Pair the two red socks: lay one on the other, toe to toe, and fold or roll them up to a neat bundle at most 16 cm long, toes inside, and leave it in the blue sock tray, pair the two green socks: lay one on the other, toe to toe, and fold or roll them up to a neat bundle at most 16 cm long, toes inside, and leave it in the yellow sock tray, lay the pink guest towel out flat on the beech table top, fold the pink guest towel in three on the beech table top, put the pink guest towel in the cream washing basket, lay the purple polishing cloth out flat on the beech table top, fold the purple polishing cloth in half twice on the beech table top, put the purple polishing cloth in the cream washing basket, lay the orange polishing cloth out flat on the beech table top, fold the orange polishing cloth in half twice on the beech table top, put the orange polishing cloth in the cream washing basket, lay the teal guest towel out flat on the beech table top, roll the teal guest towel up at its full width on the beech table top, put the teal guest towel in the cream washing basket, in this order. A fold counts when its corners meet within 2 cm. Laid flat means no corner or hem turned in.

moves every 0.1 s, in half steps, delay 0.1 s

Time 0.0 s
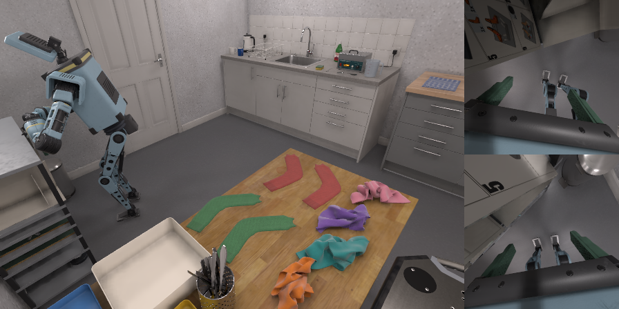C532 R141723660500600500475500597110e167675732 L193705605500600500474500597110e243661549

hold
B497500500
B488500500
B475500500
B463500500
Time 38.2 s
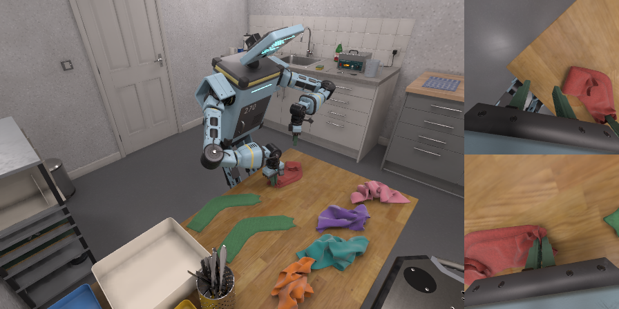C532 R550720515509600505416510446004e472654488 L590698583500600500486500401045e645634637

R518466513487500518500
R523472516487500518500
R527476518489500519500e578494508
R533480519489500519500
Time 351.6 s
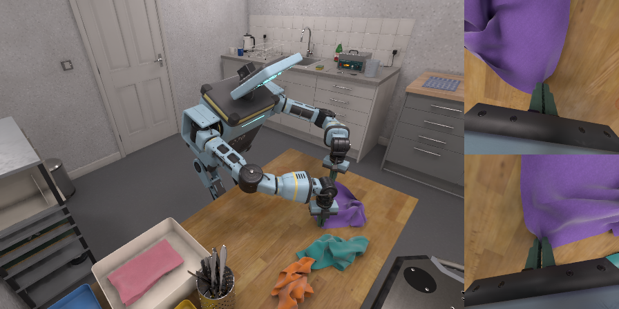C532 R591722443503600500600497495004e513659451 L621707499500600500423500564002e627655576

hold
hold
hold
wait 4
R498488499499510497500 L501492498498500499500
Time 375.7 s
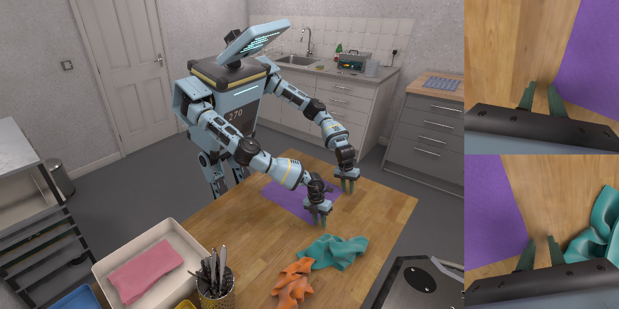C532 R590720440520596481568472432026e512637471 L643721494519596481431527567026e609639572

R506494494 L506496494
hold
hold
hold
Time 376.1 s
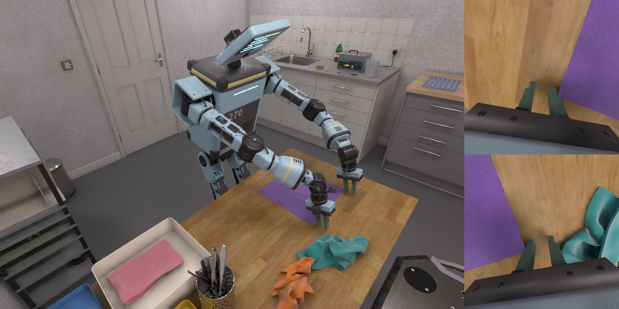C532 R592719439520596480568472432026e515636475 L645720492519596481431527567026e608638570

R493486508502500504505 L499496502
R486470517506500506504 L499490502
R472464528506500506500 L499486502502500501500
R462470538508500507500 L496486502
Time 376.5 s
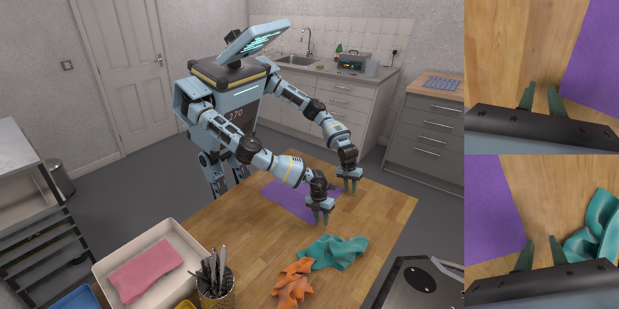C532 R590715441518597483569475432030e512635470 L645718493519596481431527567026e609638571

R454476547507500508500e455482446 L495486501
R449478556507500508504 L491484504
R445482563508500507500 L487484506
R443484566508500507500 L486484508502498501500
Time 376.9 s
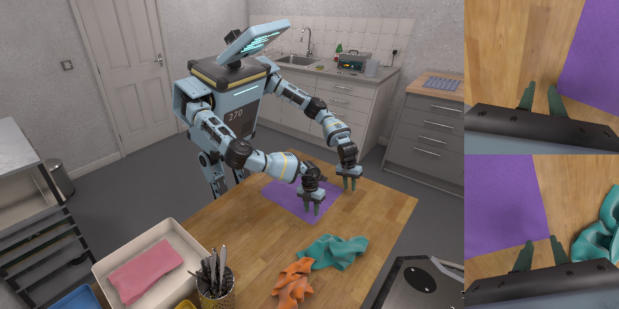C532 R580709452513598487570482431034e502632457 L643715493519596481431526567026e611637572

R438488571509500508500 L483490509
R436492571508500509503e466498478 L482494508
R435496573507500508500 L481498510
R435496576508500507500 L481498510
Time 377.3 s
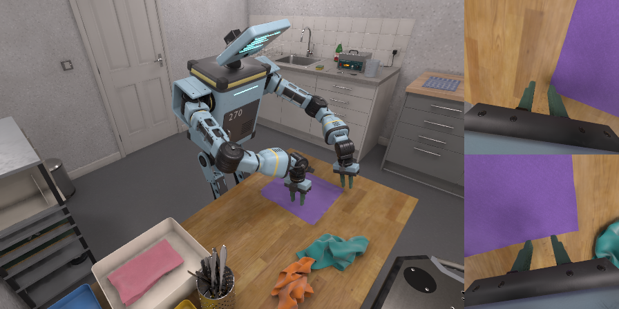C532 R567707467508599492571489430037e493631451 L639713495519597482430526567026e612636576

R434500575509500508500 L481502510501502503500
R436504574508500509504e481508493 L483504509
R438506571507500508500 L486508508502500501500
R439508569507500508500 L489512507e502498501
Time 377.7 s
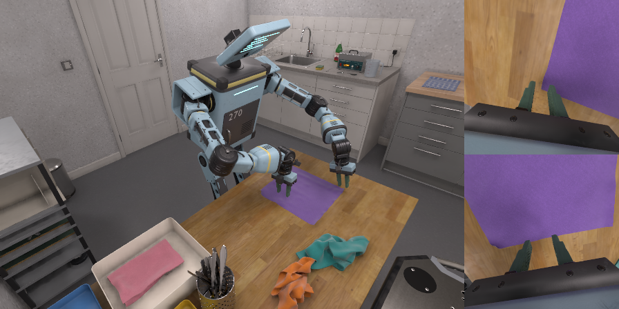C532 R553707483503600497571496430041e487633448 L635714497517597482431525568026e613636579

R442512564508500507500 L493512505
R447514560508500507504 L497508501
R455516555508500507500 L497506501
R460518549507500508500
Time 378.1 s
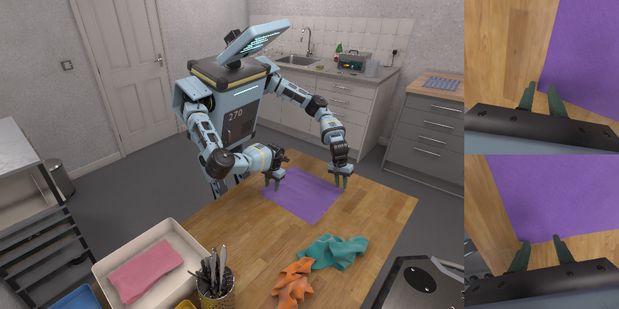C532 R541709496498600502571503430045e484637449 L634716498517597483430524568026e614636579

R465520540507500508500
R470520531508500507500
R484512516
R495504504502500501505
